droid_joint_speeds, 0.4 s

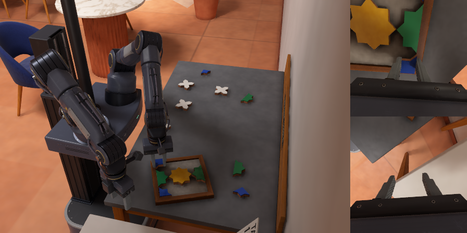R joints 44 15 8 97 -21 58 -91, 359 -490 129, 0 1 -100, 90 -44 0, 60. L joints -47 68 7 72 -23 58 2, 386 -216 41, 0 0 -100, -90 -44 0, 30. Torso joints 482. Base. Camera 783 -1139 1044, -26 75 -61, 95 31 -3

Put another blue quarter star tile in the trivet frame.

[0.00, 0.00, 0.00, 0.00, 0.00, 0.00, 0.00, 0.46, 0.00, 0.02, 0.00, -0.01, 0.00, -0.01, 0.00, 0.82, 0.000, 0.000, 0.000, 0.000]
